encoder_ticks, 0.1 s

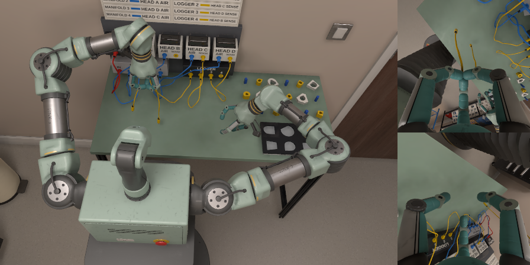R joints 118 72 -120 114 146 -76 -38, 407 -278 1001, 1 55 -84, 0 84 55, 59, tips 0 -38 147, 33 19 147, -33 19 147. L joints 116 16 -82 92 -111 129 30, 442 28 1173, 1 0 -100, 100 -5 1, 0, tips 0 7 134, 7 -5 134, -7 -5 134. Torso joints 351. Base. Camera -284 -134 2035, 53 -3 -85, 2 -100 5
3391,2871,686,3343,3704,1186,1621,59,0,-38,147,33,19,147,-33,19,147,3366,2233,1110,3089,783,3517,2394,0,0,7,134,7,-5,134,-7,-5,134,351,0,0,2048

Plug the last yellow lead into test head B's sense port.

3389,2869,686,3342,3702,1189,1620,59,0,-38,147,32,18,147,-33,18,146,3348,2246,1127,3139,783,3516,2461,0,0,2,130,1,-1,129,-1,-1,129,351,0,0,2048
